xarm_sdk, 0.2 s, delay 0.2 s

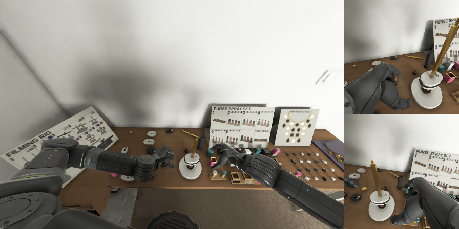R 390 -97 973, -1 46 -89, 100 2 0, 56, tips 15 -2 125, 15 95 125, 6 43 74, -10 40 66, -21 39 60. L 364 100 910, 20 -49 -85, -93 -37 0, 44, tips 15 -6 124, 15 -88 126, 6 -43 74, -10 -40 66, -21 -40 59. Base. Head 15 42. Camera 72 22 1494, 72 20 -66, 26 -97 0
right.set_servo_cartesian([389.7, -97.0, 972.5, -179.9, -27.7, 91.3])
right.set_gripper_position(494)
right.move_thumb(15.0, -1.6, 124.6)
right.move_index(15.0, 95.2, 125.3)
right.move_middle(6.4, 43.3, 74.1)
right.move_ring(-9.9, 40.4, 65.9)
right.move_little(-21.3, 39.3, 59.7)
left.set_servo_cartesian([363.9, 100.3, 910.4, -179.7, -31.8, -68.6])
left.set_gripper_position(392)
left.move_thumb(15.2, -6.2, 124.4)
left.move_index(14.8, -87.7, 125.7)
left.move_middle(6.4, -43.3, 74.0)
left.move_ring(-9.8, -40.5, 65.7)
left.move_little(-21.0, -39.5, 59.0)
base.move(0.0, 0.0, 0.0)
head.move(15.1, 41.5)

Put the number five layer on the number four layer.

right.set_servo_cartesian([389.2, -96.8, 973.2, -179.9, -27.6, 91.3])
right.set_gripper_position(500)
right.move_thumb(15.1, -1.7, 124.6)
right.move_index(15.1, 95.3, 125.3)
right.move_middle(6.4, 43.3, 74.3)
right.move_ring(-10.0, 40.3, 65.4)
right.move_little(-20.8, 39.5, 59.1)
left.set_servo_cartesian([317.4, 188.0, 867.5, -180.2, -31.8, -71.8])
left.move_thumb(15.1, -5.6, 124.4)
left.move_index(14.9, -88.6, 125.7)
left.move_middle(6.4, -43.3, 74.1)
left.move_ring(-9.9, -40.4, 65.7)
left.move_little(-21.6, -39.5, 58.4)
base.move(0.1, 0.2, 0.0)
head.move(15.2, 41.5)
